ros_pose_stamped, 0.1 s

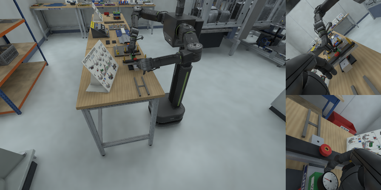R 446 -28 1015, -3 1 -100, 50 86 0, 11, tips -1 23 105, 27 56 106, 5 38 57, -8 35 52, -18 34 48. L 445 355 1070, 0 -34 -94, -1 94 -34, 52, tips 13 -7 105, 20 -71 106, 6 -72 105, -9 -34 55, -18 -33 50. Base. Camera 655 1177 1595, -19 -71 -67, -97 24 2
right_pose: {position: {x: 0.4462, y: -0.0281, z: 1.0152}, orientation: {x: -0.261, y: -0.965, z: -0.003, w: 0.014}}
right_gripper: {position: 0.0109}
right_thumb: {thumb_x: -0.0011, thumb_y: 0.0235, thumb_z: 0.1047}
right_index: {index_x: 0.0274, index_y: 0.0562, index_z: 0.1057}
right_middle: {middle_x: 0.0053, middle_y: 0.0377, middle_z: 0.0575}
right_ring: {ring_x: -0.0081, ring_y: 0.0350, ring_z: 0.0517}
right_little: {little_x: -0.0183, little_y: 0.0342, little_z: 0.0475}
left_pose: {position: {x: 0.4453, y: 0.3555, z: 1.0699}, orientation: {x: 0.002, y: -0.985, z: 0.173, w: 0.003}}
left_gripper: {position: 0.0519}
left_thumb: {thumb_x: 0.0126, thumb_y: -0.0070, thumb_z: 0.1047}
left_index: {index_x: 0.0197, index_y: -0.0714, index_z: 0.1056}
left_middle: {middle_x: 0.0058, middle_y: -0.0717, middle_z: 0.1054}
left_ring: {ring_x: -0.0088, ring_y: -0.0342, ring_z: 0.0555}
left_little: {little_x: -0.0176, little_y: -0.0330, little_z: 0.0498}
base: {forward: 0.0000, left: 0.0000, turn_left: 0.000}

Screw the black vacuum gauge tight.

right_pose: {position: {x: 0.4462, y: -0.0287, z: 1.0151}, orientation: {x: -0.262, y: -0.965, z: -0.002, w: 0.014}}
right_gripper: {position: 0.0000}
right_thumb: {thumb_x: 0.0094, thumb_y: 0.0289, thumb_z: 0.1032}
right_index: {index_x: 0.0188, index_y: 0.0482, index_z: 0.1027}
right_middle: {middle_x: 0.0053, middle_y: 0.0377, middle_z: 0.0572}
right_ring: {ring_x: -0.0081, ring_y: 0.0350, ring_z: 0.0512}
right_little: {little_x: -0.0182, little_y: 0.0342, little_z: 0.0477}
left_pose: {position: {x: 0.4453, y: 0.3553, z: 1.0700}, orientation: {x: 0.002, y: -0.985, z: 0.173, w: 0.003}}
left_gripper: {position: 0.0521}
left_thumb: {thumb_x: 0.0127, thumb_y: -0.0066, thumb_z: 0.1047}
left_index: {index_x: 0.0197, index_y: -0.0716, index_z: 0.1056}
left_middle: {middle_x: 0.0058, middle_y: -0.0718, middle_z: 0.1054}
left_little: {little_x: -0.0174, little_y: -0.0330, little_z: 0.0498}
base: {forward: 0.0000, left: -0.0001, turn_left: -0.001}
